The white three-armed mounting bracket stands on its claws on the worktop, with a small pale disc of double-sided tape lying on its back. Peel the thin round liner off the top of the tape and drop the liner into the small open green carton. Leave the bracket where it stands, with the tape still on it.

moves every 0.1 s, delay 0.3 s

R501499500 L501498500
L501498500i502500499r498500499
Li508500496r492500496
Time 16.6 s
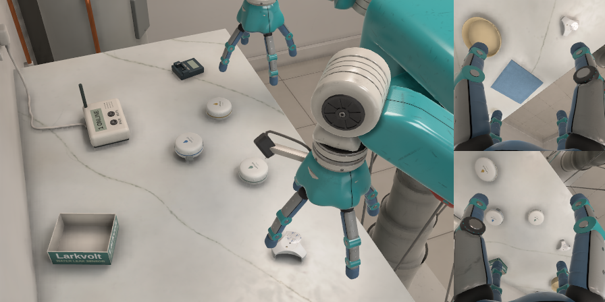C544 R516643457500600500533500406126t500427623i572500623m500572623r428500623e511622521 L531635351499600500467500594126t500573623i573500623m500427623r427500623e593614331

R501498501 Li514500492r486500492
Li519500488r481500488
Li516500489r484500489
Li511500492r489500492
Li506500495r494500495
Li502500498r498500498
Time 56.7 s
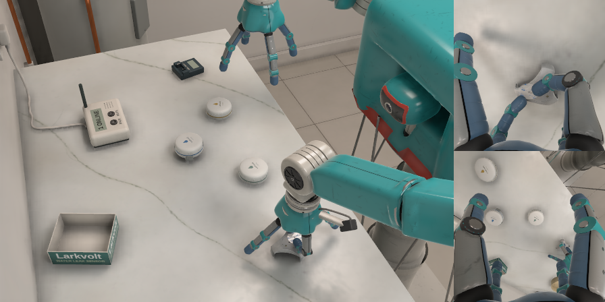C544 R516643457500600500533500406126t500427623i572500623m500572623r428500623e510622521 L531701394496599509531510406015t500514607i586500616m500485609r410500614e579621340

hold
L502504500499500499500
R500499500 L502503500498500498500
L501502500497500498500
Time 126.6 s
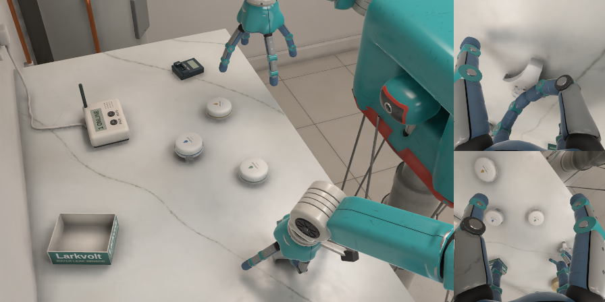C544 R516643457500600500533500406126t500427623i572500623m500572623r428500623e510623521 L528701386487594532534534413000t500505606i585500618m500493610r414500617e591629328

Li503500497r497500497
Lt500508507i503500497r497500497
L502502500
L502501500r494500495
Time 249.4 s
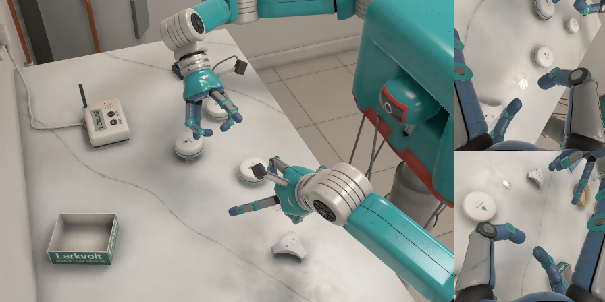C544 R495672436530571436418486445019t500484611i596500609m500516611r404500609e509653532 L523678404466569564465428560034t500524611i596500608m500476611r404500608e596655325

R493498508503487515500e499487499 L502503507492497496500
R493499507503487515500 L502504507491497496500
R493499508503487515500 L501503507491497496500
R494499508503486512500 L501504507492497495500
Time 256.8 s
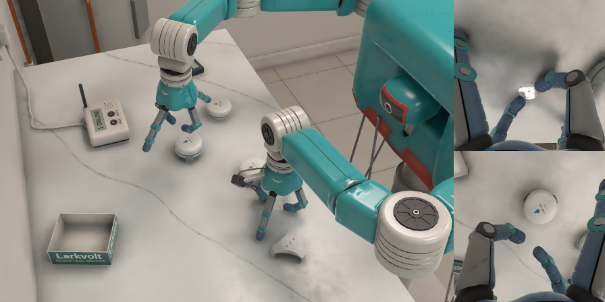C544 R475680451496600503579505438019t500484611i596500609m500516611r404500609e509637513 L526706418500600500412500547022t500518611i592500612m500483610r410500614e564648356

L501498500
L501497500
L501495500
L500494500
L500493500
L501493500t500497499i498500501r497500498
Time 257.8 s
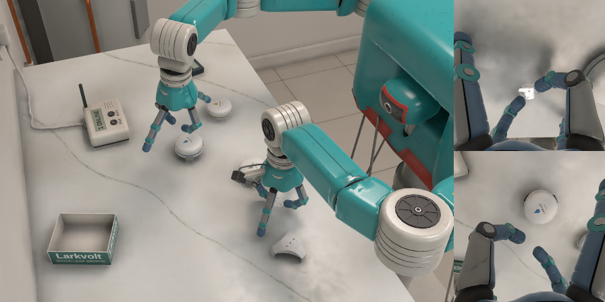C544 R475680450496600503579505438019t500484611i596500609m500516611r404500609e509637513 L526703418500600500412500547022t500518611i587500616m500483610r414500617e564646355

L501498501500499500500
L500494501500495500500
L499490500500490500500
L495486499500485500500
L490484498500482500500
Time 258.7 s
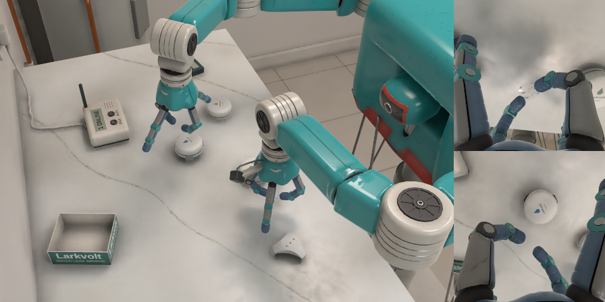C544 R475680450496600503579505438019t500484611i596500609m500516611r404500609e509637513 L523697417500600500403500524022t500518611i584500618m500483611r411500615e564644356

L481499496500481501500
L481501496499481501500
L482504496499481500500
L483507497500481500500
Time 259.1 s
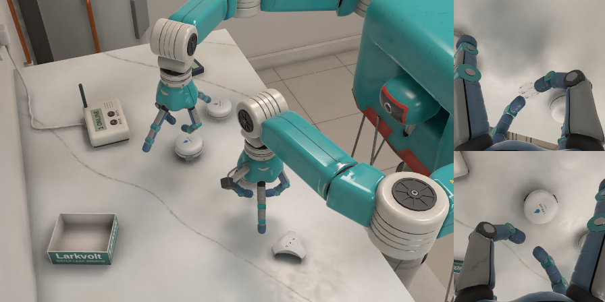C544 R475680450496600503579505438019t500484611i596500609m500516611r404500609e509637513 L515696415500600500400500496022t500518611i584500618m500483611r411500615e562642359

L486511497500481501500
L489513497500481501500
L492513498500480500500
L495512499500481500500
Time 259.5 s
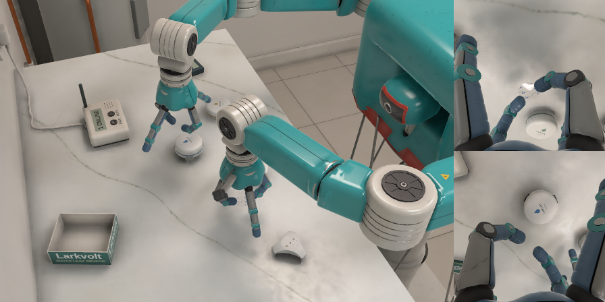C544 R475680451496600503579505438019t500484611i596500609m500516611r404500609e509637513 L507698414500600500405500468022t500518611i584500618m500483611r411500615e560643364

L498509500499484501500
L500506500499488501500
L501503501500493500500
hold
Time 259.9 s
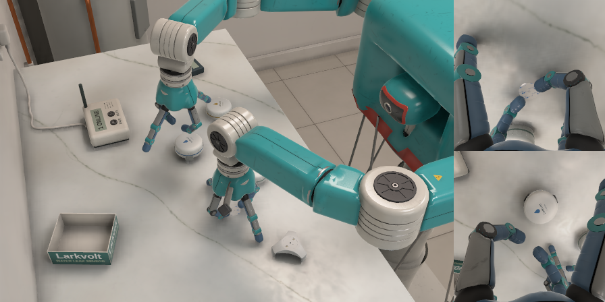C544 R475680451496600503579505438019t500484611i596500609m500516611r404500609e509637513 L503704413500600500418500442022t500518611i584500618m500483611r411500615e559647366

hold
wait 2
Lt500498499i499500500m500502500
Lt500501500i499500500m500501500
Lt500502500i500500501m500498500
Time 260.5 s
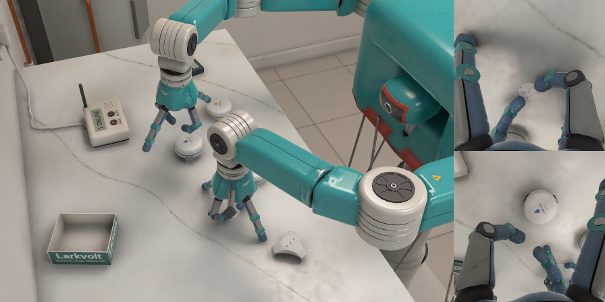C544 R475680451496600503579505438019t500484611i596500609m500516611r404500609e509637513 L503705413500600500424500435022t500518611i585500617m500483611r411500615e559647367

Lt500503500i499500501m500497499
Lt500503500i500500501m500496500
hold
hold
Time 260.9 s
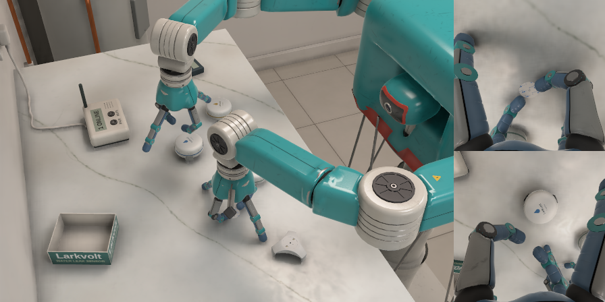C544 R475680451496600503579505438019t500484611i596500609m500516611r404500609e509637513 L503706413500600500424500435023t500519611i586500616m500483611r411500615e559647367

Li501500499
Li500500499
hold
Li498500501
hold
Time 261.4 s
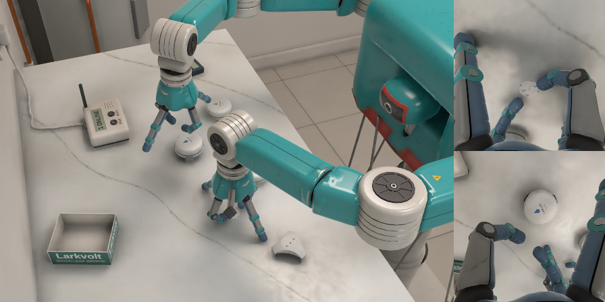C544 R475680451496600503579505438019t500484611i596500609m500516611r404500609e509637513 L503706413500600500424500435029t500521611i587500616m500479611r411500615e559647367

Li500500501
Li498500502
Li497500502
hold
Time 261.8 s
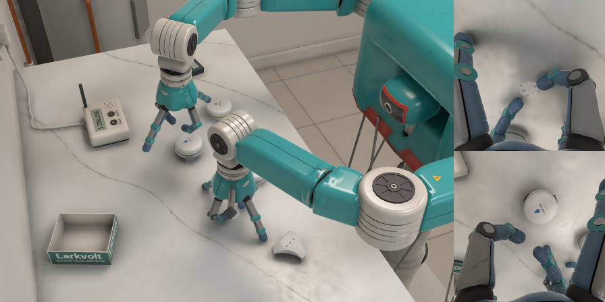C544 R475680451496600503579505438019t500484611i596500609m500516611r404500609e509637513 L503706413500600500424500435029t500522611i587500616m500479611r411500615e559647367

hold
Rt500496503i501500499m500504503r499500499
Rt500476512i503500497m500523512r497500497
Rt500444510i506500494m500554511r494500494 Li497500502
Rt500425493i508500492m500577492r492500492
Rt500436479i507500493m500565481r493500493
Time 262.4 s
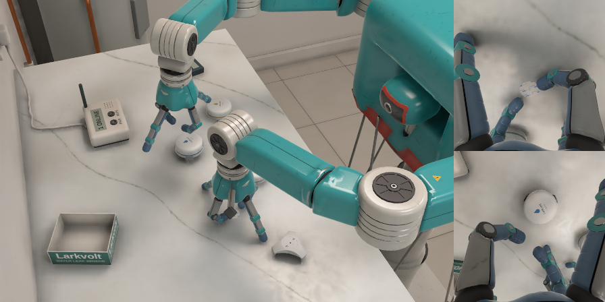C544 R475680451496600503579505438019t500484611i596500609m500516611r404500609e509637513 L503706413500600500424500435029t500522611i586500616m500479611r411500614e559647367

Rt500466481m500538480 Li496500502
Rt500485486
Rt500493493m500509490
hold
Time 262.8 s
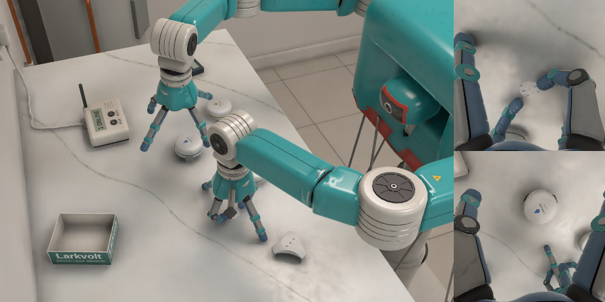C544 R475680451496600503579505438126t500411614i602500603m500587616r398500603e509637513 L503706413500600500424500435029t500522611i586500616m500479611r411500614e559647367

L501499500t500501500i495500503m500499500
L501497500r501500501
L501497501500498500500
L500497501500493500500
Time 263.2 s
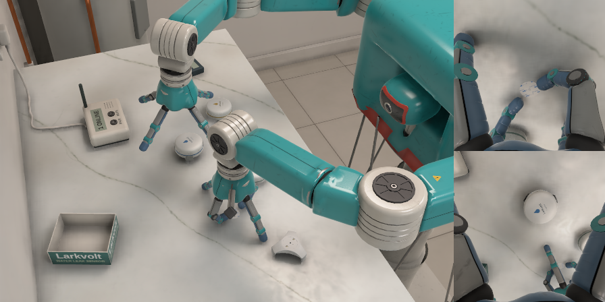C544 R475680450496600503579505438126t500398602i604500600m500602603r396500600e509637513 L503706413500600500424500435029t500522611i586500616m500479611r411500614e559647367

L500497501500488500500
L500498501501484500500i499500501
L500498501501482500500r499500500
L499498501500482500500i502500499
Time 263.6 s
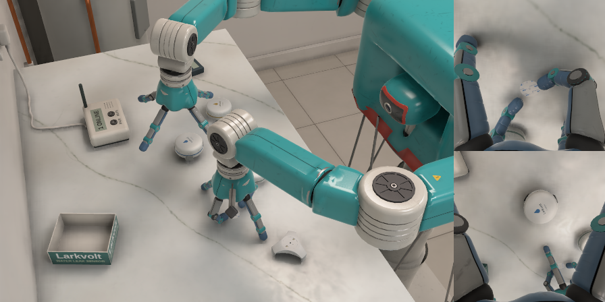C544 R475680450496600503579505438126t500395599i604500600m500603601r396500600e509637513 L503705413500600500427500432031t500522611i583500618m500479611r411500615e559647367

L499498501500482500500
L500499501500482501500i502500499
R500500499 L501499500500481501500i507500495m500499500r496500496
R499502495500500501500 L502500499500481500500i509500493r496500497
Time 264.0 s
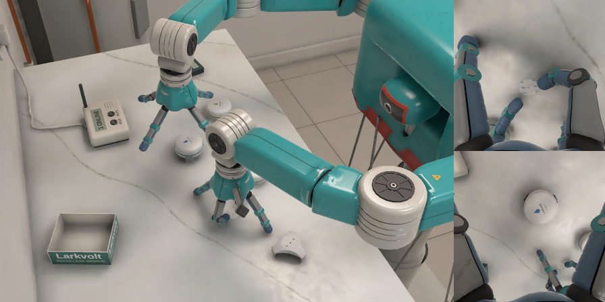C544 R475680450496600503579505438126t500395599i604500600m500603601r396500600e509637513 L503705413501600501447501416031t500522611i583500618m500478611r412500615e559647367

R498505491 L502500500500482500500i509500493
R497508487 L502500500501482500500i507500494
R497510485501499500500 L502500499501482500500i505500496r496500497
R498511484 L502500499500482500500r496500497
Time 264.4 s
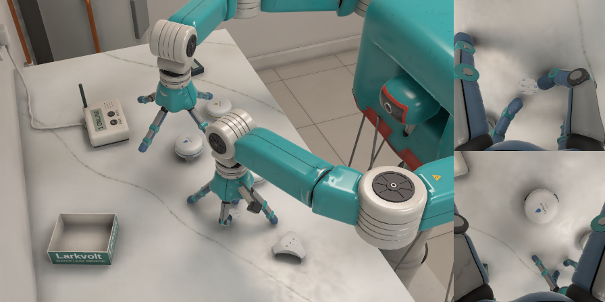C544 R474681450496600503578505438126t500395599i604500600m500603601r396500600e509637512 L503705413500600501472501404031t500522611i588500615m500478611r411500615e559647367

R499512485 L502499500500483500500
R500512486500500501500 L502499500500486500500r497500497
R502513486 L502499500500491500500
R503513486 L501499500500496500500r498500498
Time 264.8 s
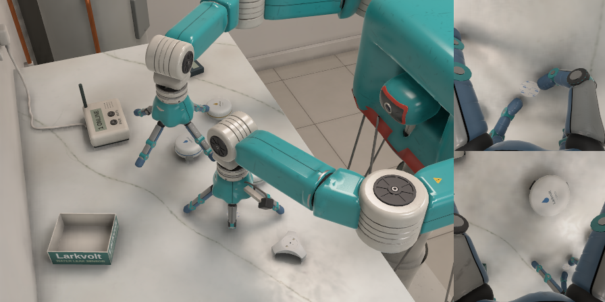C544 R473686443496600504579506439126t500395599i604500600m500604601r396500600e510639504 L503706413500600502499502400032t500523611i596500609m500478611r407500612e559648366

R504513488
R505514489500499501500
R506514489
R507514489
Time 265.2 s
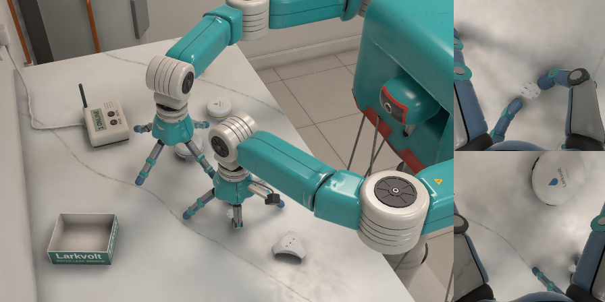C544 R473692437495600504579506439126t500395599i604500600m500604601r396500600e513642497 L503706413499600502514502401032t500523611i596500608m500478611r405500609e560648366

R508513491
R507512494
R507509495
R505505497500500501500
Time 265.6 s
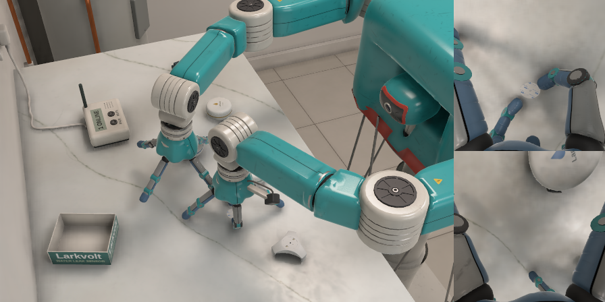C544 R475698432495600504580507440126t500395599i604500600m500604601r396500600e514646492 L503706413499600502514502401032t500523611i596500608m500478611r404500609e560648366

R504502498
hold
R501499500
hold
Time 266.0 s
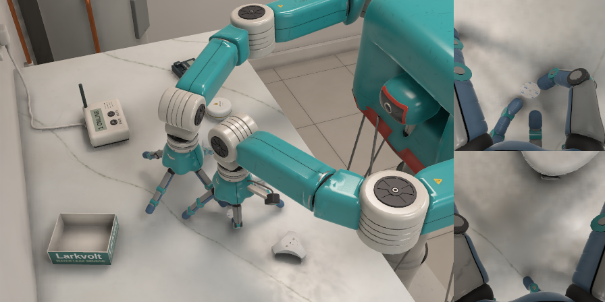C544 R477703430494600504579507440126t500395599i604500600m500604600r396500600e515648491 L503706413499600502514502401032t500523611i596500608m500478611r404500609e560648366

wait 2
R502499499
R504500498
R506501496
R506501496501500501500
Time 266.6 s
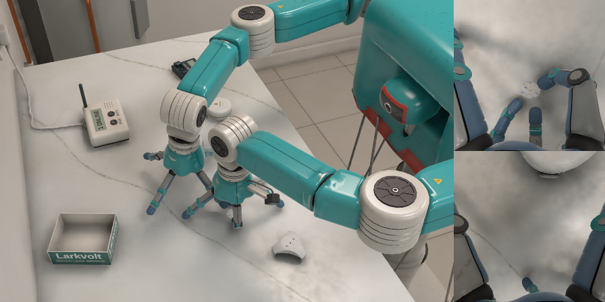C544 R477704429494600504579507440126t500395599i604500600m500604600r396500600e515649491 L503706413499600502514502401032t500523611i596500608m500478611r404500609e560648366

R506501496
R505501497
R504502498
hold
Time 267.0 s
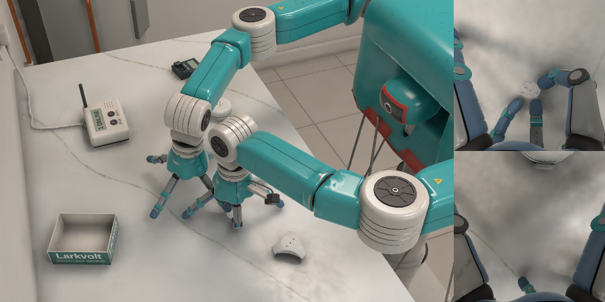C544 R479705428493600505579508440126t500395599i604500600m500604600r396500600e516649490 L503706413499600502514502401032t500523611i596500608m500478611r404500609e560648366

R502500500
R501499500
hold
hold
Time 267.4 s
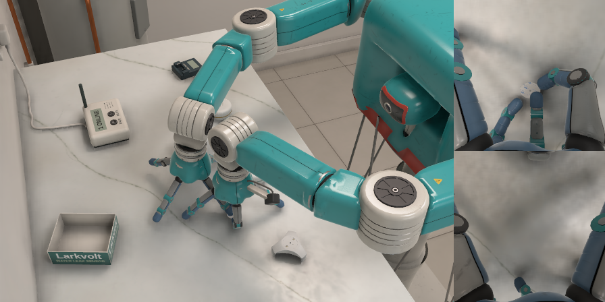C544 R480706427493600505579509440126t500395599i604500600m500604600r396500600e516650489 L503706413499600502514502401032t500523611i596500608m500478611r404500609e560648366

hold
R501500501
R501501501
R501501500
R501501500
hold
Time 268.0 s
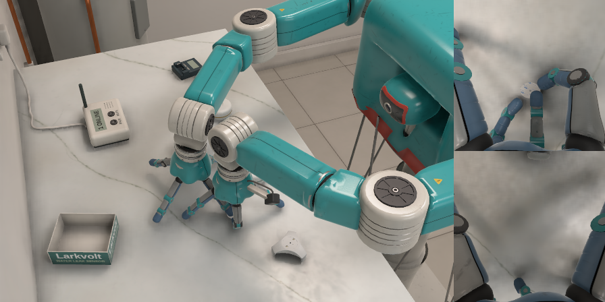C544 R480706427493600505579509440126t500395599i604500600m500604600r396500600e516650489 L503706413499600502514502401032t500523611i596500608m500478611r404500609e560648366

R501500501
R501500501
R501500500m500502498
R501500500501500501500
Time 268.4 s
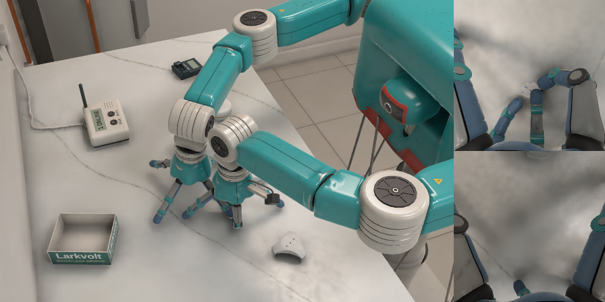C544 R480707427493600505579508440126t500395599i604500600m500604600r396500600e516651489 L503706413499600502514502401032t500523611i596500608m500478611r404500609e560648366

Rm500502497
hold
Rm500502497
hold
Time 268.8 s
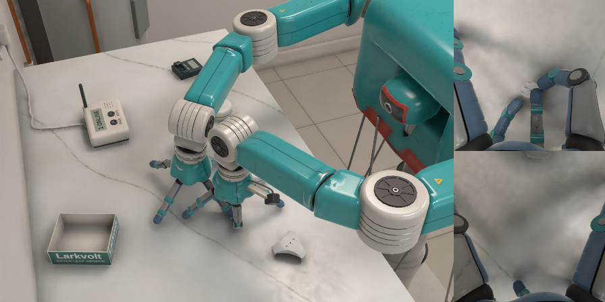C544 R480707427493600505579508440126t500395599i604500600m500604600r396500600e516651489 L503706413499600502514502401032t500523611i596500608m500478611r404500609e560648366

hold
L501499500
L500500500
L500501499
hold
L501500500
Rm500502497
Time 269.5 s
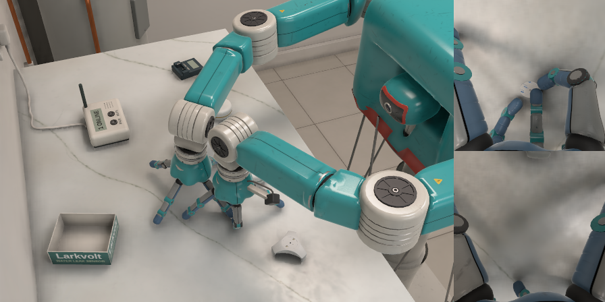C544 R480707427493600505579509440126t500395599i604500600m500605599r396500600e516651488 L503706413499600502514502401032t500523611i596500608m500478611r404500609e560648366

hold
Lt500501501
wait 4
Lt500496501m500505500
hold
hold
Lt500497500m500504500
Lt500501499m500501499
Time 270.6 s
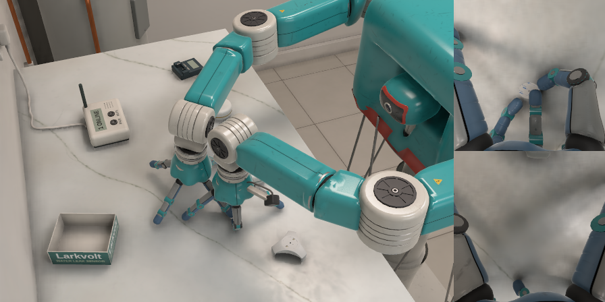C544 R480707427493600505579509440126t500395599i604500600m500605599r396500600e516651488 L503706413499600502514502401031t500522610i596500608m500478611r404500609e560648366

Lt500500499i496500503m500503498r504500503
Li495500504r505500504
Lt500498500i495500504m500503499r505500504
Li496500503r504500504
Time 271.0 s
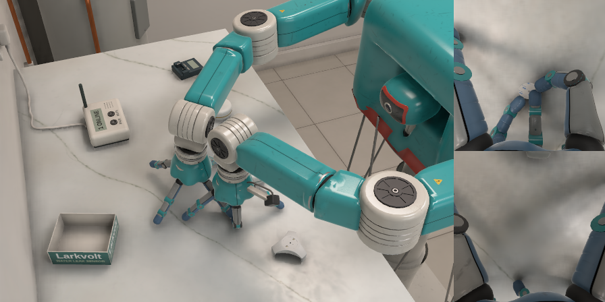C544 R480707427493600505579509440126t500395599i604500600m500605599r396500600e516651488 L503706413499600502514502401022t500519610i596500609m500483611r404500609e560648366

Li496500503r505500504
Li495500503r505500504
Li496500503r504500503
Lt500497499m500503498r505500504
hold
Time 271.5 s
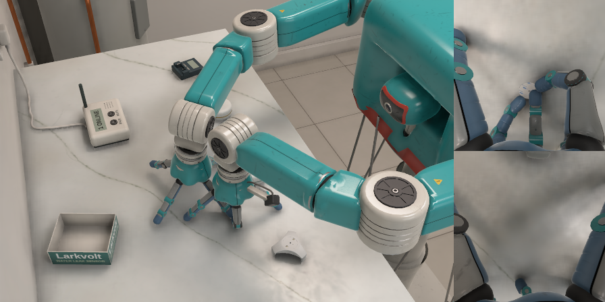C544 R480707427493600505579509440126t500395599i604500600m500605599r396500600e516651488 L503706413499600502514502401022t500519610i592500612m500484610r407500611e560648366

R500500500
R500501500 Li496500503r503500502
R500501501
R500501501
Li495500503r505500504
hold
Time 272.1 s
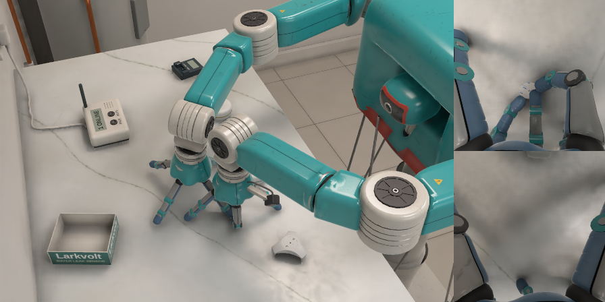C544 R480707427493600505579509440126t500395599i604500600m500605599r396500600e517651488 L503706413499600502514502401022t500518611i591500613m500484611r408500612e560648366

hold
Li497500502r503500502
hold
hold
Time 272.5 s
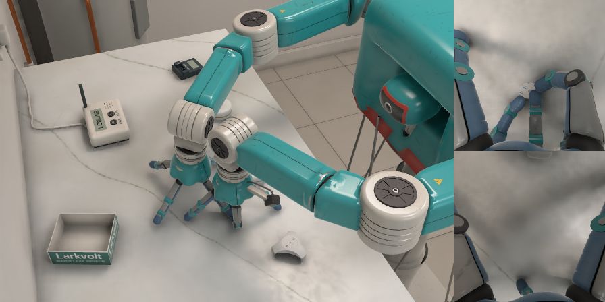C544 R480707427494600505579508440126t500395599i604500600m500605599r396500600e516651489 L503706413499600502514502401022t500518611i590500613m500483611r408500612e560648366

Lr504500503
L501499500r505500504
L501499500501500500500
L501500500502500500500
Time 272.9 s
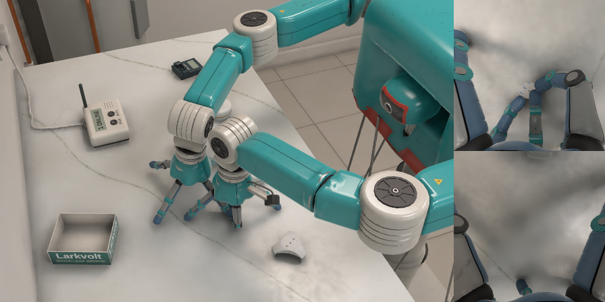C544 R480707427494600505580508440126t500395599i604500600m500605599r396500600e516651489 L503706413499600502514502401022t500518611i590500613m500483611r408500612e560648366

L501500500502500500500i498500502m500503499r503500502
L501500500502500500500r502500501
L501500500502500500500i497500502
L501500500502500500500t500498499i496500503r504500503
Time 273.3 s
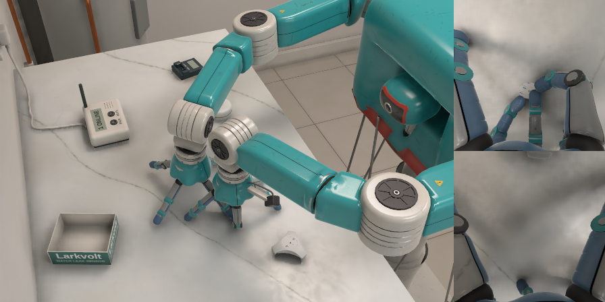C544 R480707427494600505580508440126t500395599i604500600m500605599r396500600e516651489 L503706413499600504514504401022t500518611i590500613m500483611r408500612e560649365

L501500501502500500500r505500504
L501500501502500500500
Rm500501498 L501500500502500500500
L501500500502500500500r503500502
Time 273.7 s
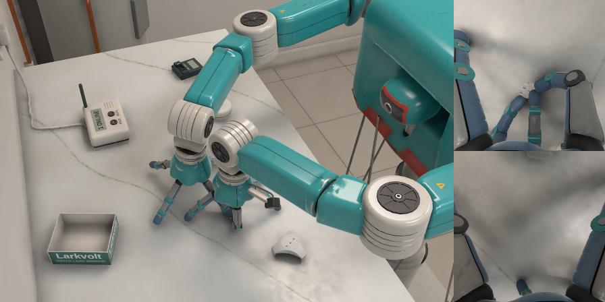C544 R480707427494600505580508440126t500395599i604500600m500605599r396500600e516651489 L503706413499600506514506401022t500518611i590500613m500483612r408500612e560649364

L501500500502500500500
L501500500502500500500
Lm500504497r504500503
hold
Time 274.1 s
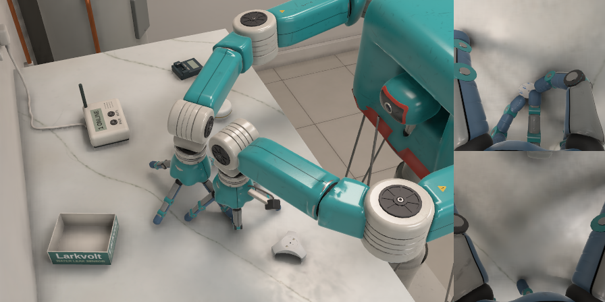C544 R480707427494600505580508440126t500395599i604500600m500605599r396500600e516651489 L503706413499600509514509401021t500518611i589500614m500483612r409500613e561650363

hold
hold
hold
hold
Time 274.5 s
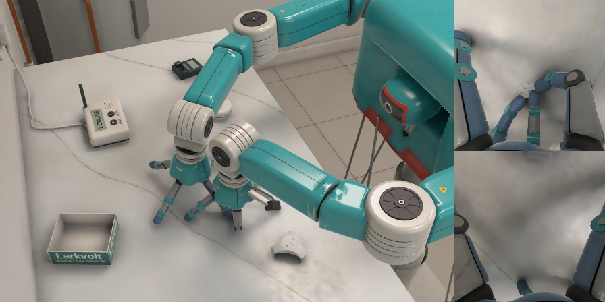C544 R480707427494600505580508440126t500395599i604500600m500605599r396500600e516651489 L503706413499599510513510401021t500518611i589500614m500483612r409500613e561650362

R501501500501500502500
hold
R500501501m500501499
R500502501502500502500
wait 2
